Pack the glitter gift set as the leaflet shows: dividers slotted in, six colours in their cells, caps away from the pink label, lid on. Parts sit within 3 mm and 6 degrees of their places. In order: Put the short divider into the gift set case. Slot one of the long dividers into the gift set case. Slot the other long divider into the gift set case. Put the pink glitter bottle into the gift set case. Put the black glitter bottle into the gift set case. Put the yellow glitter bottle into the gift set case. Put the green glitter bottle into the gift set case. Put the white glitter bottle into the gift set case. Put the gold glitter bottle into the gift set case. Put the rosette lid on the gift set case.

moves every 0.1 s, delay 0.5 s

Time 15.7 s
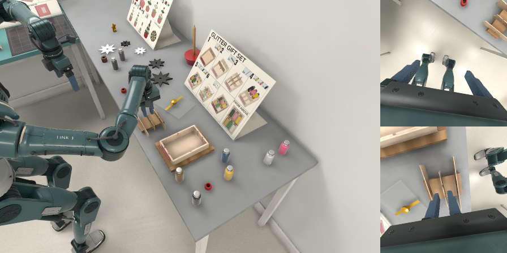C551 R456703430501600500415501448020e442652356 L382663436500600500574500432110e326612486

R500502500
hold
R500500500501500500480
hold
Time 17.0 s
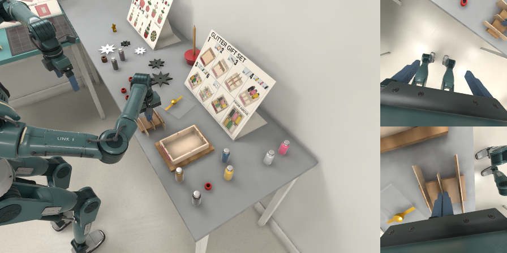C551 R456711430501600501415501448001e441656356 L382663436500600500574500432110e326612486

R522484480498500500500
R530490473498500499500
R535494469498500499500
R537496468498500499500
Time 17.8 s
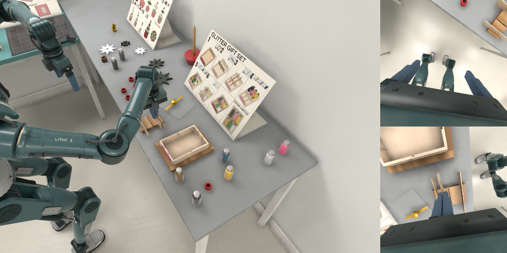C551 R466698421502600499415501448001e444649350 L382664436500600500574500432110e326612486

R526502479499500499500
R517505487
R509507493
R503507497
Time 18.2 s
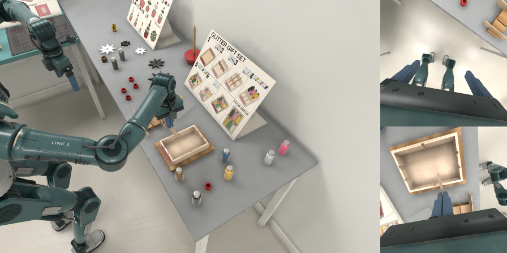C551 R483696407503600495415500448001e446645343 L382663436500600500574500432110e326612486

R500506500
hold
R500502500
hold
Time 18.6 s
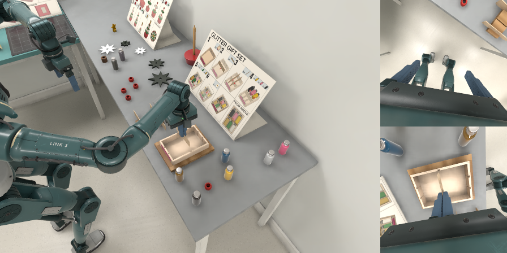C551 R495697397505600493415501448001e446643341 L382663436500600500574500432110e326612486

hold
hold
R499501500
R499502500
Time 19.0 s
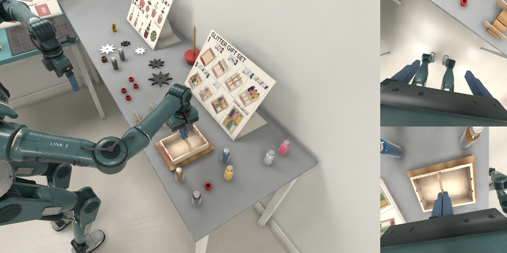C551 R495699397505600493415501448001e446644341 L382663436500600500574500432110e326612486

R499503500
R499504500
R499504501
R500502502
R500502502
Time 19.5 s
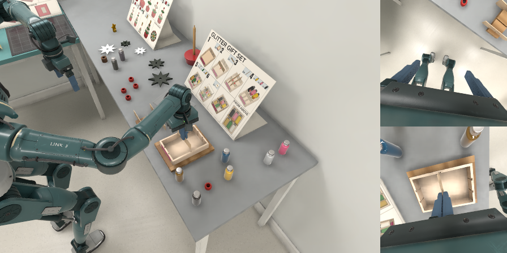C551 R495700397505600493415501448001e446644341 L382663436500600500574500432110e326612486

R499502501
R499504500
R500505500
R500505500501500500500
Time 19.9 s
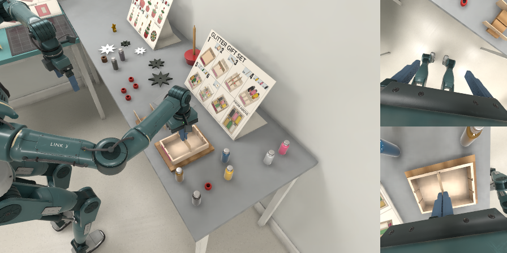C551 R495701397505600493415501448001e446645341 L382663436500600500574500432110e326612486

R501505499502500501500
R501505498504501502500
R501505499505500503500
R500504499504500502500
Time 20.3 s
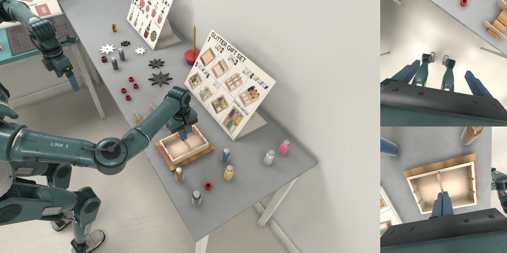C551 R495702397505600493415501448001e446645341 L382663436500600500574500432110e326612486

R500505499502500501500
R500506499
R500506500
R500505500
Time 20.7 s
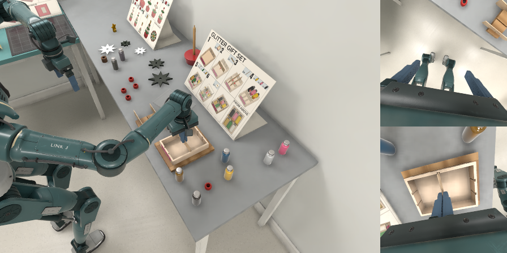C551 R495705397503600498414501448001e446646340 L382664436500600500574500432110e326612486

R500505500
R499505500
R500505500
R500504500
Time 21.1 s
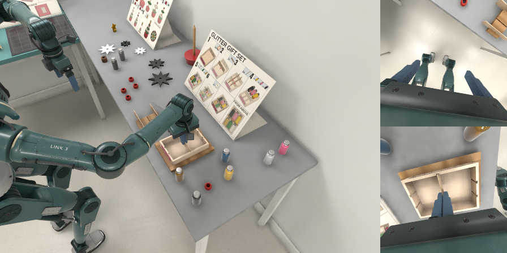C551 R495707396501600500414501448001e445647339 L382663436500600500574500432110e326612486

hold
hold
R500502500500500500514
R500502500500500500513
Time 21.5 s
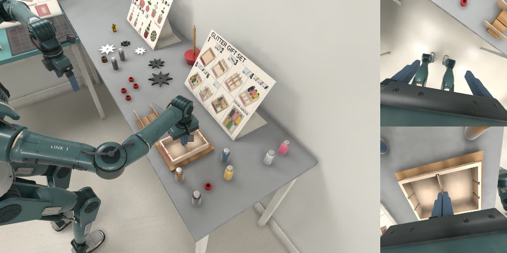C551 R495709396501600501414501448001e445648339 L382663436500600500574500432110e326612486

hold
hold
hold
hold
R499494500
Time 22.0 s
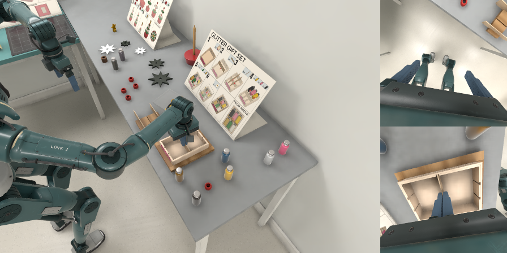C551 R495710396501600501414502448001e445648339 L382663436500600500574500432110e326612486

R498488501500500500506
R494483505
R487482509
R478487515
R470493520
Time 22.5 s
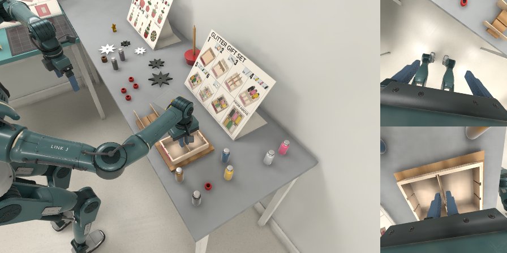C551 R495710396501600501414502448013e445648339 L382663436500600500574500432110e326612486

R463498524499500501500e498508507
R460499526
R458500528
R457501527
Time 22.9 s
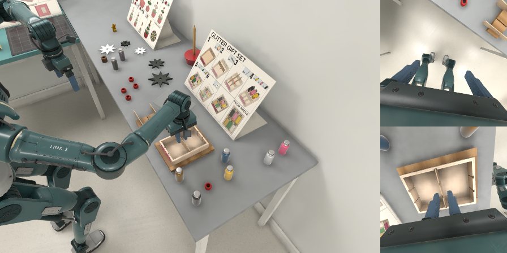C551 R492704399502600501414502448019e445646338 L382664436500600500574500432110e326612486

R457501527
R459500527
R462499525
R466499521
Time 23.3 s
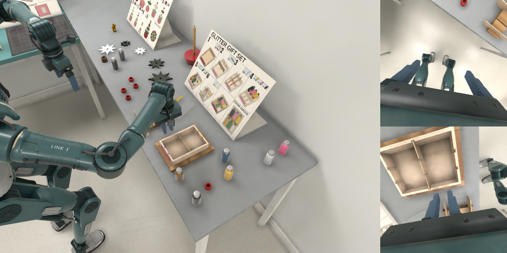C551 R476701409501600500414501448019e445649340 L382664436500600500574500432110e326612486

R474500515
R483500510500500501500
R492500506
hold
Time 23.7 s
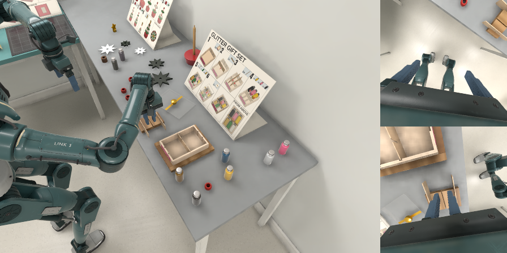C551 R458702421501600500414501448019e443652347 L382663436500600500574500432110e326612486

hold
hold
R501505499
R501511499
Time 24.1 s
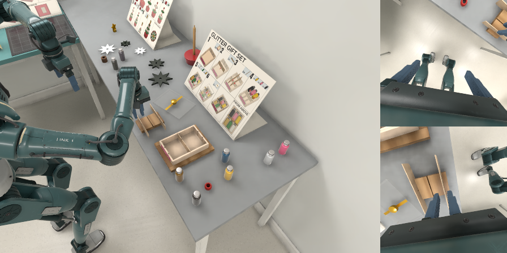C551 R446701428501600500414501448019e442654354 L382663436500600500574500432110e326612486

R501517499
R501518500501500500500
R500515501
R500510500
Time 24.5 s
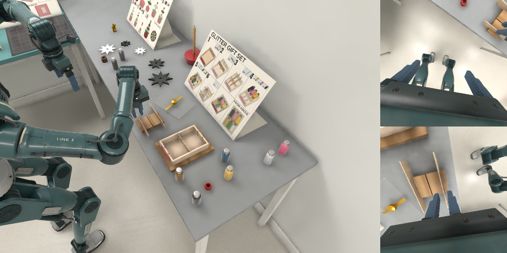C551 R445702429500600500414500448019e442654354 L382663436500600500574500432110e326612486

hold
hold
R500500500500500499480
hold
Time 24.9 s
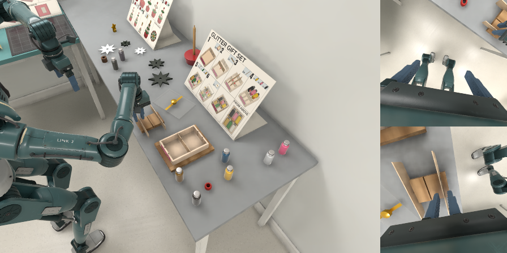C551 R446709429500600501414500448019e441656354 L382664436500600500574500432110e326612486

hold
hold
hold
hold
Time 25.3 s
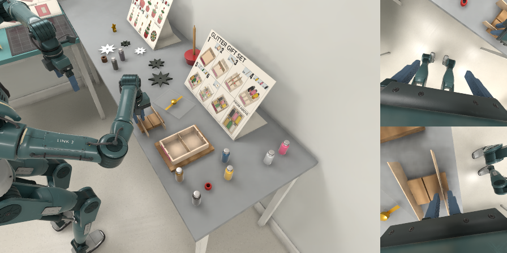C551 R446711429500600501414501448019e441657353 L382663436500600500574500432110e326612486

hold
hold
R500493500 L496503502500497500460
R499486501500499500500 L492505505500493500460
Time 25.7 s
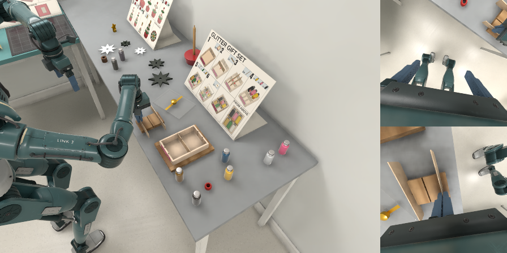C551 R446711429501600501414501448001e441657353 L382663436500600500574500432110e326612486

R498480501500498500500 L488508508500489500460
R495477501500496500500 L484510509500486500460
R491479500500492500500 L481511510500484500460
R486484500500488500500 L481512511500483500460
R481491499500485500500 L482513511500482500460
R478495499500483499500 L482513511500482500460
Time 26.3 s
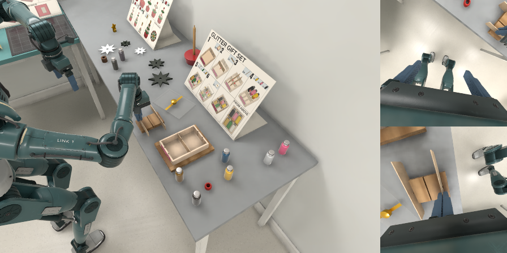C551 R446708429501600501415501448001e441656354 L381665437500600501577500436099e324612487

R477497499499482499500 L481513511500483500466
R477497499499482500500 L480513511500483501500
R478496498500482500500e498503502 L481513511500482501500
R478496498500481500500 L481512512500482500500
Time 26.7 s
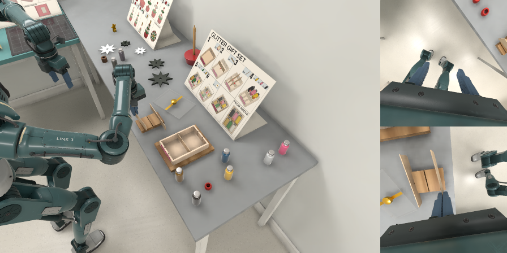C551 R441699429501600501421502438001e442653354 L373670441500600501590500456063e316615492

R478496499500482500500 L481513512500483500500
R478495500500482499500 L481513512500483500500
R477495500500482499500 L481512512500482500500
R476495500500482500500e502490508 L480512511500482500500
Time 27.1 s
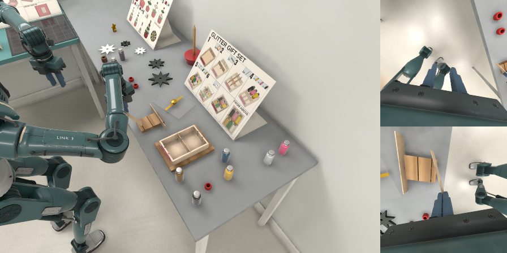C551 R431697429502600501441502419001e442653355 L364675446500600501598500482027e307618495

R476496500499482500500e503489509 L480513511500483500500
R477497500500482500500 L480513511500483500500e474503500
R477497499500482500500 L480512511500483500500
R477496499500481499500 L480511512500483500500
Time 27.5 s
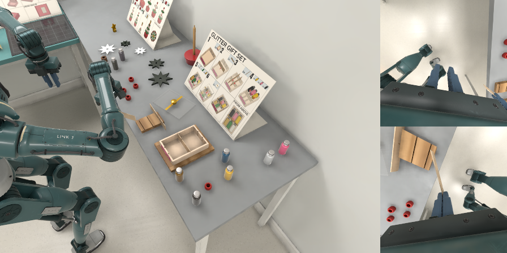C551 R421695429503600502466503406001e442653357 L356681452500600500600500510020e296621497

R477496499500481499500 L480512511500482501500
R478496500500482500500e500488513 L481513511500482500500
R478496499499482500500e500487514 L482512511500484500500
R478496499500482500500e497493514 L484510510500486500500
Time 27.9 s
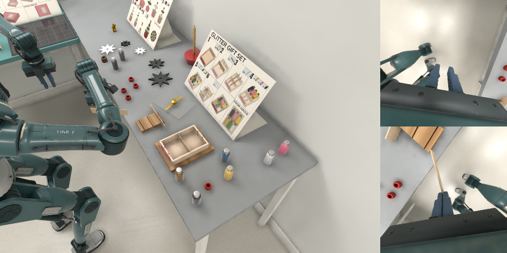C551 R410693429503600502494503400001e442650361 L347687457500600500593500536020e284623498

R477497499500482500500e495498514 L489507507500489500500
R478497499500482499500 L492505505500493501500
R477497499500482499500 L496503503
R477496500500482500500 L499501501500499500500
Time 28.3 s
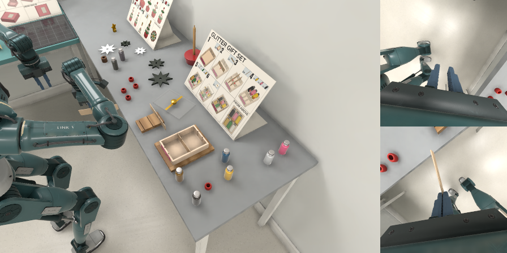C551 R400691429503600503523503403001e441648366 L338692462500600500580500560020e272626496

R479496501500483500500e495491516
R482496500500485500500e496485515
R486497499500489500500e497488511
R491499499500493500500e497495507
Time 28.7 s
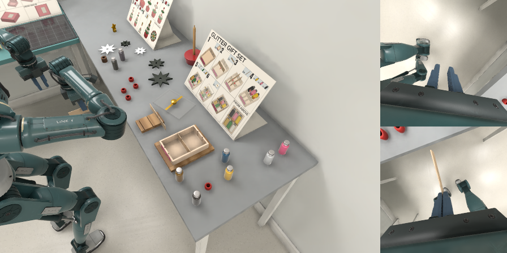C551 R389690429503600504549502413001e440646372 L333696466499600500568501573020e264627494

R495500500e497501504
hold
R500500500500500500500
hold
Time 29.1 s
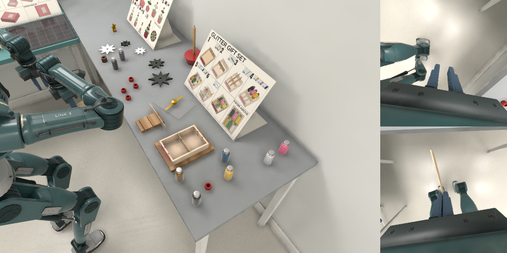C551 R380688429503600505570501429001e437642379 L332696466499600500567501574020e264627494

hold
B502498499
B505494497
B509490494
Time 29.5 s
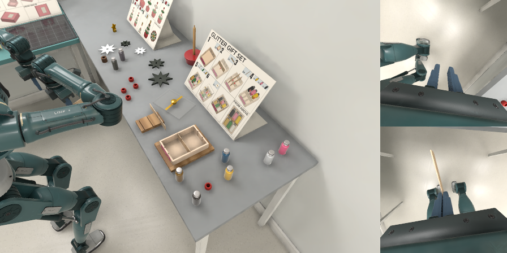C551 R377688428503600505575501433001e436641381 L332696466499600500568501574020e264627494

R501500500 B512486492
B515482490
B519479489
B522476487
B524473485
B526470483
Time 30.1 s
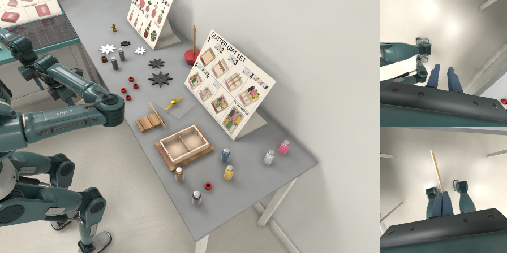C551 R381688428503600505574501433001e440641380 L336696466500600500568501573020e268627495

B528467482
B529465481
B530464480
B532463480
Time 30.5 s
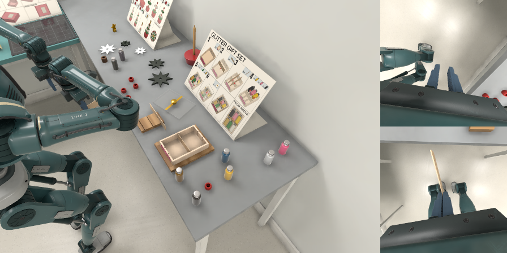C551 R395688425503600505572501430001e452641376 L352696465499600500571501571020e285627496

B533462479
B532462479
B532463479
B531464480
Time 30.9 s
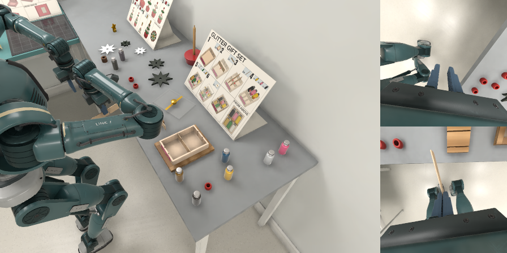C551 R417688420503600504568501426001e471641367 L376696462499600500575501567020e311627497

B530465481
B529466481
B528468482
B526470484
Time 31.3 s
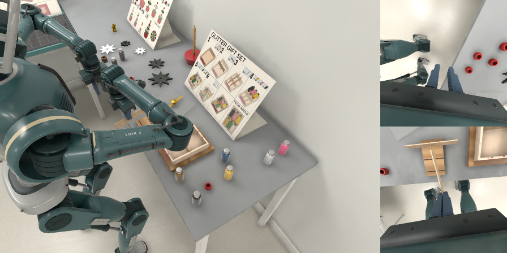C551 R442688413503600504563501422001e492641357 L404696457499600500579501562020e341627497

B523473486
B520477487
B517480488
B514483491
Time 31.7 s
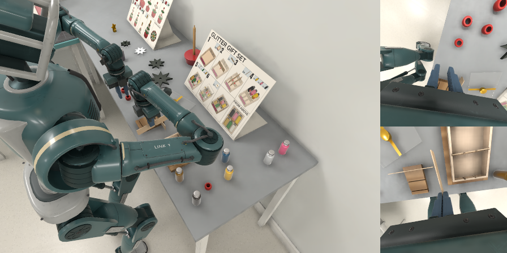C551 R465688405503600504558501418001e512641345 L430696451499600500582501557020e369627494

B511487493
B508492495
B505496497
hold
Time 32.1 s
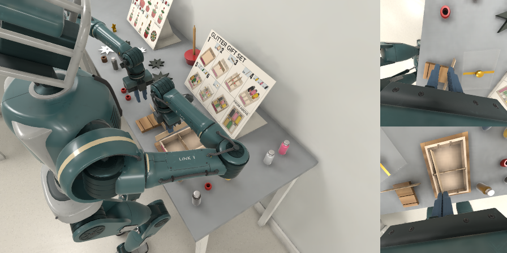C551 R482688397504600504554501416001e527641336 L449696445499600500585501553020e391627491

hold
hold
hold
hold
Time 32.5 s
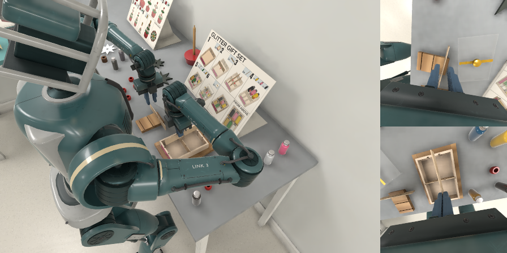C551 R491688393504600504552501415001e534641331 L459696442499600500586501551020e402627489

R503507500
R505514500500499500500
R505519500
R504520500500499499500
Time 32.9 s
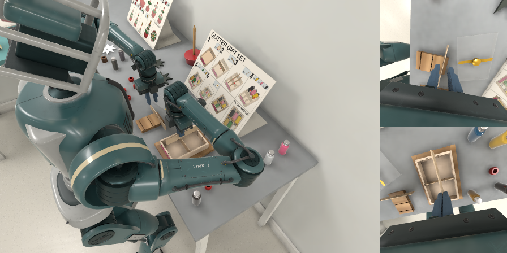C551 R491688393504600504552501414001e534641331 L459696442499600500586501551020e402627489

R503517500
R502512500
R501508500
R501504500
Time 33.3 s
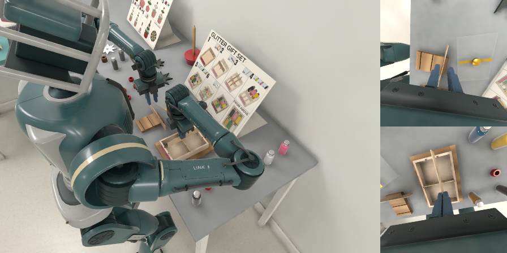C551 R493692393504600504552501415001e534643329 L460696442499600500586501551020e402627489

R501502500
hold
hold
hold
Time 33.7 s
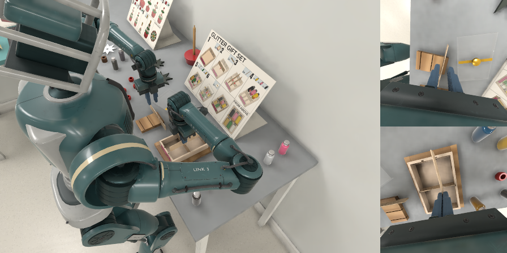C551 R494699393504600504553501415001e533646328 L460696442499600500586501551020e402627489

R499500499
R498500499
R497501499500501500500
R497501499
R497500499
